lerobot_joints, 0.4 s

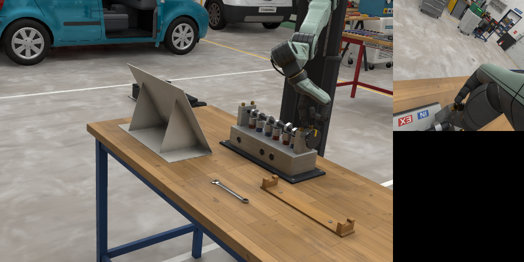R joints 9 60 40 38 -105 -93, 761 6 1043, 0 0 -100, -3 100 0, 9, tips 19 36 149, 21 76 150, 8 52 89, -14 48 79. Torso joints 703. Base. Camera 2314 -58 1549, -92 -20 -35, -23 97 7
{"j1.pos": 9.4, "j2.pos": 60.5, "j3.pos": 39.5, "j4.pos": 37.5, "j5.pos": -104.8, "j6.pos": -93.0, "grip.pos": 8, "thumb_x.pos": 19.3, "thumb_y.pos": 36.3, "thumb_z.pos": 148.8, "index_x.pos": 20.8, "index_y.pos": 76.1, "index_z.pos": 150.3, "middle_x.pos": 7.9, "middle_y.pos": 52.2, "middle_z.pos": 89.2, "ring_x.pos": -13.6, "ring_y.pos": 48.4, "ring_z.pos": 79.2, "t1.pos": 703.3, "forward.pos": 0.0, "left.pos": 0.0, "turn_left.pos": 0.0}

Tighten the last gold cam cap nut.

{"j1.pos": 9.0, "j2.pos": 64.0, "j3.pos": 32.1, "j4.pos": 36.6, "j5.pos": -104.5, "j6.pos": -99.1, "grip.pos": 1, "thumb_x.pos": 19.3, "thumb_y.pos": 41.3, "thumb_z.pos": 148.8, "index_x.pos": 20.8, "index_y.pos": 70.1, "index_z.pos": 150.3, "middle_x.pos": 7.7, "middle_y.pos": 52.3, "middle_z.pos": 89.1, "ring_x.pos": -13.6, "ring_y.pos": 48.9, "ring_z.pos": 78.7, "t1.pos": 703.3, "forward.pos": 0.0, "left.pos": 0.0, "turn_left.pos": 0.0}
